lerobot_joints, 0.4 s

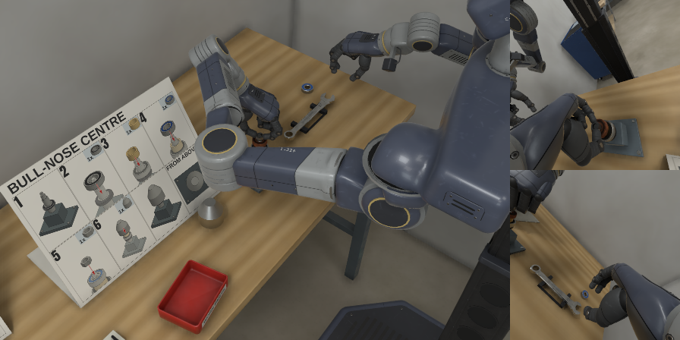R joints 89 52 -91 134 33 -69 27, 429 -239 152, 28 -3 -96, 95 17 27, 33, tips 15 23 125, 24 71 126, 6 70 125, -10 40 66, -21 40 59. L joints 13 83 -86 54 116 -102 -110, 474 48 117, 0 0 -100, 90 44 0, 5, tips 17 -32 107, 19 -59 109, 7 -44 67, -9 -40 59, -21 -39 54. Torso joints 631. Base. Camera -100 815 1077, 41 -53 -75, -79 -61 0
{"right_j1.pos": 88.8, "right_j2.pos": 52.4, "right_j3.pos": -90.6, "right_j4.pos": 133.9, "right_j5.pos": 33.2, "right_j6.pos": -69.1, "right_j7.pos": 26.5, "right_grip.pos": 34, "right_thumb_x.pos": 15.2, "right_thumb_y.pos": 22.5, "right_thumb_z.pos": 125.0, "right_index_x.pos": 24.2, "right_index_y.pos": 70.6, "right_index_z.pos": 125.6, "right_middle_x.pos": 6.1, "right_middle_y.pos": 70.0, "right_middle_z.pos": 125.4, "right_ring_x.pos": -9.7, "right_ring_y.pos": 40.0, "right_ring_z.pos": 65.8, "right_little_x.pos": -21.2, "right_little_y.pos": 39.6, "right_little_z.pos": 59.1, "left_j1.pos": 13.0, "left_j2.pos": 82.5, "left_j3.pos": -86.3, "left_j4.pos": 53.9, "left_j5.pos": 116.1, "left_j6.pos": -102.2, "left_j7.pos": -109.7, "left_grip.pos": 5, "left_thumb_x.pos": 17.3, "left_thumb_y.pos": -31.8, "left_thumb_z.pos": 106.9, "left_index_x.pos": 18.6, "left_index_y.pos": -59.0, "left_index_z.pos": 108.9, "left_middle_x.pos": 6.6, "left_middle_y.pos": -43.7, "left_middle_z.pos": 66.6, "left_ring_x.pos": -9.4, "left_ring_y.pos": -40.1, "left_ring_z.pos": 59.4, "left_little_x.pos": -21.1, "left_little_y.pos": -39.4, "left_little_z.pos": 53.7, "t1.pos": 630.6, "forward.pos": 0.0, "left.pos": 0.0, "turn_left.pos": 0.0}

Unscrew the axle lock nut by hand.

{"right_j1.pos": 88.6, "right_j2.pos": 52.5, "right_j3.pos": -90.3, "right_j4.pos": 133.9, "right_j5.pos": 33.4, "right_j6.pos": -69.2, "right_j7.pos": 26.6, "right_grip.pos": 35, "right_thumb_x.pos": 15.4, "right_thumb_y.pos": 22.6, "right_thumb_z.pos": 125.0, "right_index_x.pos": 24.2, "right_index_y.pos": 70.6, "right_index_z.pos": 125.6, "right_middle_x.pos": 6.1, "right_middle_y.pos": 69.7, "right_middle_z.pos": 125.4, "right_ring_x.pos": -9.8, "right_ring_y.pos": 39.9, "right_ring_z.pos": 65.8, "right_little_x.pos": -21.8, "right_little_y.pos": 39.7, "right_little_z.pos": 59.1, "left_j1.pos": 23.4, "left_j2.pos": 79.3, "left_j3.pos": -83.6, "left_j4.pos": 66.1, "left_j5.pos": 114.3, "left_j6.pos": -88.1, "left_j7.pos": -85.1, "left_grip.pos": 0, "left_thumb_x.pos": 20.4, "left_thumb_y.pos": -54.8, "left_thumb_z.pos": 92.0, "left_index_x.pos": 23.5, "left_index_y.pos": -36.0, "left_index_z.pos": 90.8, "left_middle_x.pos": 6.6, "left_middle_y.pos": -43.7, "left_middle_z.pos": 63.1, "left_ring_x.pos": -10.0, "left_ring_y.pos": -40.6, "left_ring_z.pos": 57.2, "left_little_x.pos": -21.1, "left_little_y.pos": -40.5, "left_little_z.pos": 52.0, "t1.pos": 630.2, "forward.pos": -0.1, "left.pos": 0.1, "turn_left.pos": 0.0}
